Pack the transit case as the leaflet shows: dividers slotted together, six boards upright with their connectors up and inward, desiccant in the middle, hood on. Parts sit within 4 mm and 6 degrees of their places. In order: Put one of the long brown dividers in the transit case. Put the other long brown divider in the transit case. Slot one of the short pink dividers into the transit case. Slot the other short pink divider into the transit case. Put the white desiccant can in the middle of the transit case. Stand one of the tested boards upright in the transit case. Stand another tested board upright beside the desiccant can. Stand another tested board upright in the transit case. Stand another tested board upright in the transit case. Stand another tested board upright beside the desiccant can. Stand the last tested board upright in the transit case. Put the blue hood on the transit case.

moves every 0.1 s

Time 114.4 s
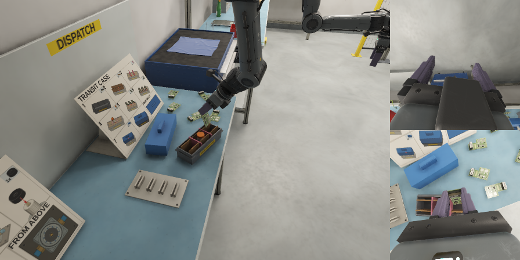C539 R505636450442576528547503588030e526517405 L739637556499600504451503413094e651588580

R479496469506505511500
R478496469507505511500
R479495468507505511500
R479494468507504511500
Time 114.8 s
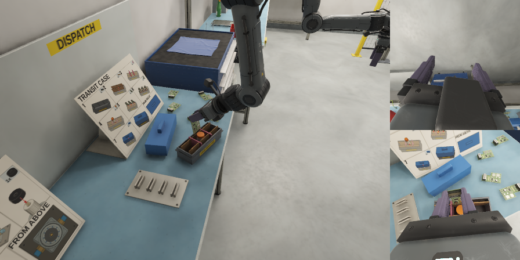C539 R496634436433562541554503584030e526521406 L739637556499600504451503413094e651588580

R479495468507504511500
R480496468507505511500
R482496472506505511500
R489499484503502507500
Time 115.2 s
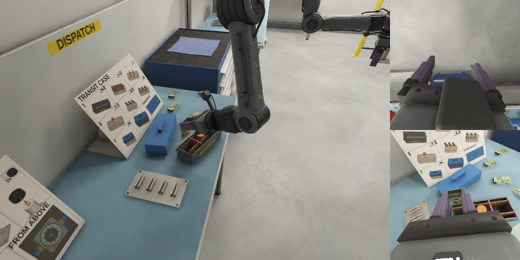C539 R488633423428547551560504580030e527533409 L739637556499600504451503413094e651588580

R496504495e506511501
R499507500500499501500
R500507500
R500507500e504505499
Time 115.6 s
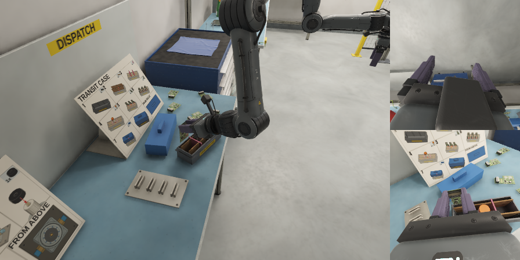C539 R488635422427546551559504581030e529537410 L739637556499600504451503413094e651588580

R500506499
R501504499
L500500500
hold
hold
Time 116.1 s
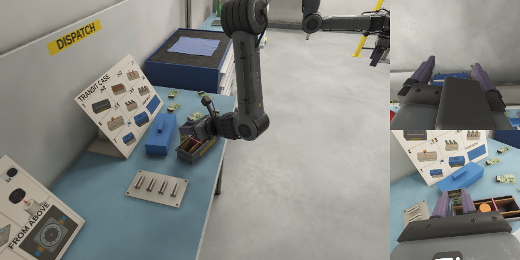C539 R488637422427546551559504581030e530539410 L739637556499600504451503413094e651589580

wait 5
R499501501
R499502502500501500500
R499504502e504501499
R500505501
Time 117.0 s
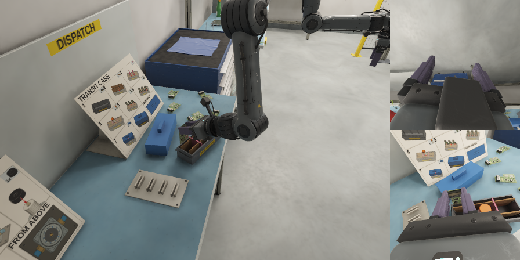C539 R488638423428546551560504580030e530540410 L739637556499600504451503413094e651589580

R501506499
R499505500
R499505500e505502499
R500505500
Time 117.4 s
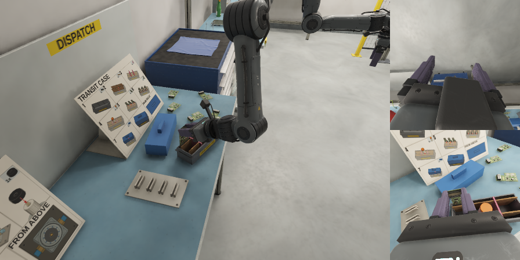C539 R487640423428546551560504580030e532542410 L739637556499600504451503413094e651588580

R501505500
R500505500
R500504500
hold
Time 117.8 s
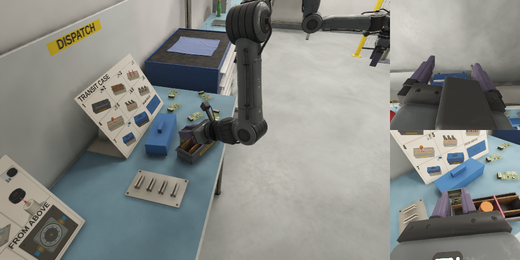C539 R488642423428546551560504580030e533544411 L739637556499600504451503413094e651588580

R500500500
hold
hold
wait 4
R500502500e504500498
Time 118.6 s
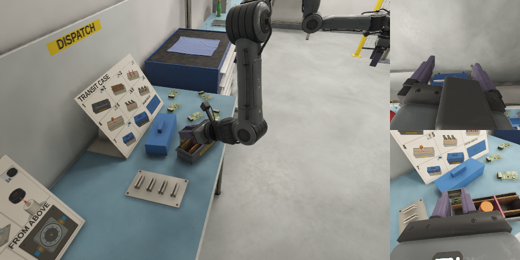C539 R488642423428546551560504580030e533544411 L739637556499600504451503413094e651588580

R501504499
R501504499
R500504501
R500506501e506504499
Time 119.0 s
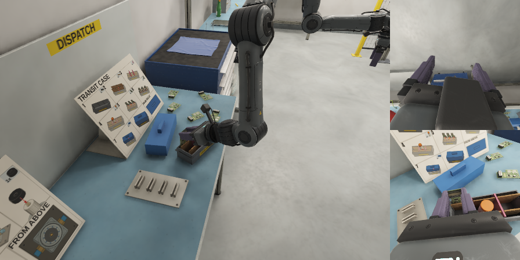C539 R488644423428546551560504580030e535545411 L739637556499600504451503413094e651589580

R500507500
R501508499
R499508500
R500508500
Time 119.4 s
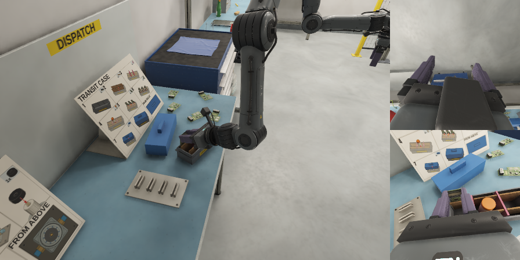C539 R488648423428546551560504580030e538549411 L739637556499600504451503413094e651589580

R500508500
R500508500
R500508500
R500505500
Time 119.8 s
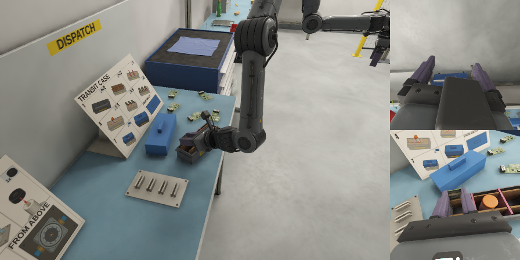C539 R488651423428546551560504580030e540553413 L739637556499600504451503413094e651589580

hold
hold
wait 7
R500501499
R501502499
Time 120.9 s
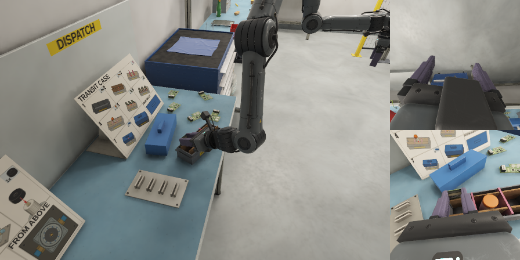C539 R488651423428546551560504580030e540554413 L739637556499600504451503413094e651589580

R501503500
hold
R500502500
R500502500
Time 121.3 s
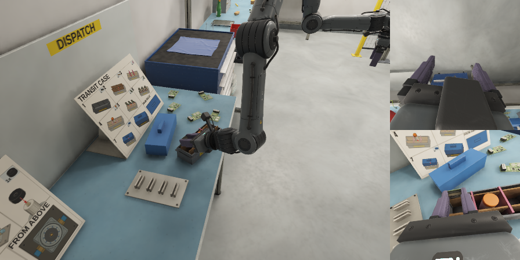C539 R488652423428546551560504580030e541555414 L739637556499600504451503413094e651589580

hold
hold
R500501500
hold
hold
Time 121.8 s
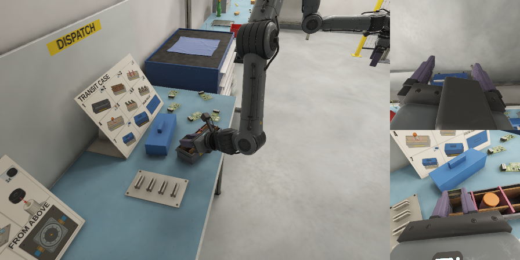C539 R488653422428546551560504580030e541556414 L739637556499600504451503413094e651589580

hold
hold
R500501501500500499514
R500501500500500499510
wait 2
